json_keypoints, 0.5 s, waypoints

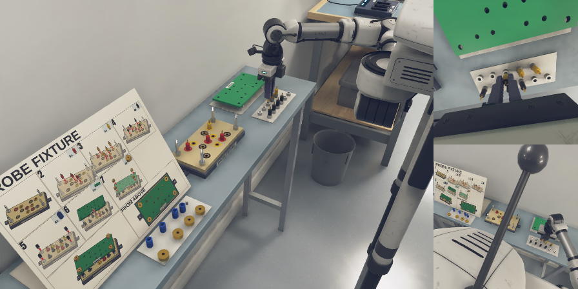R 609 -189 49, 0 0 -100, 0 -100 0, 11. Base. Camera 176 874 710, 41 -67 -61, -86 -51 -1
{"arm": {"points": [608.9, -189.2, 169.1, 609.4, -173.5, 49.1, 609.5, -205.0, 49.1]}, "base": [0.0, 0.0, 0.000]}

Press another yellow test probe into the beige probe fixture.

{"arm": {"points": [616.8, -153.7, 238.8, 617.3, -143.8, 118.8, 617.3, -163.8, 118.8]}, "base": [-0.1, 0.2, 0.000]}
